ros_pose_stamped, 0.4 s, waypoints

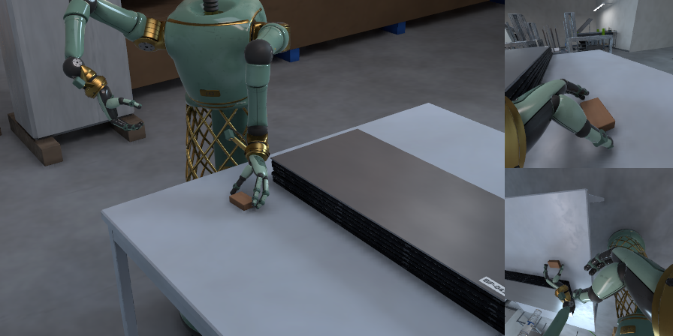R 409 -115 205, 6 99 -12, -6 -11 -99, 40, tips 13 13 105, 18 65 105, 4 66 106. L 463 167 18, 55 -40 -73, -66 -75 -8, 81, tips 12 10 103, 18 -88 105, 3 -89 105. Camera 1995 542 904, -87 -20 -45, -20 98 -4
right_pose: {position: {x: 0.4094, y: -0.1150, z: 0.2047}, orientation: {x: -0.746, y: 0.042, z: -0.005, w: 0.665}}
right_gripper: {position: 0.0399}
right_thumb: {thumb_x: 0.0128, thumb_y: 0.0131, thumb_z: 0.1048}
right_index: {index_x: 0.0181, index_y: 0.0654, index_z: 0.1053}
right_middle: {middle_x: 0.0037, middle_y: 0.0658, middle_z: 0.1056}
left_pose: {position: {x: 0.4635, y: 0.1671, z: 0.0179}, orientation: {x: 0.866, y: -0.342, z: 0.353, w: 0.091}}
left_gripper: {position: 0.0806}
left_thumb: {thumb_x: 0.0123, thumb_y: 0.0095, thumb_z: 0.1032}
left_index: {index_x: 0.0178, index_y: -0.0881, index_z: 0.1046}
left_middle: {middle_x: 0.0034, middle_y: -0.0887, middle_z: 0.1052}

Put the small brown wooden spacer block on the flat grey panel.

right_pose: {position: {x: 0.4094, y: -0.1148, z: 0.2047}, orientation: {x: -0.746, y: 0.042, z: -0.005, w: 0.665}}
right_gripper: {position: 0.0398}
right_thumb: {thumb_x: 0.0128, thumb_y: 0.0129, thumb_z: 0.1048}
right_index: {index_x: 0.0181, index_y: 0.0646, index_z: 0.1055}
right_middle: {middle_x: 0.0037, middle_y: 0.0659, middle_z: 0.1056}
left_pose: {position: {x: 0.4634, y: 0.1670, z: 0.0181}, orientation: {x: 0.866, y: -0.342, z: 0.353, w: 0.091}}
left_gripper: {position: 0.0557}
left_thumb: {thumb_x: 0.0123, thumb_y: -0.0075, thumb_z: 0.1042}
left_index: {index_x: 0.0177, index_y: -0.0745, index_z: 0.1051}
left_middle: {middle_x: 0.0034, middle_y: -0.0753, middle_z: 0.1052}
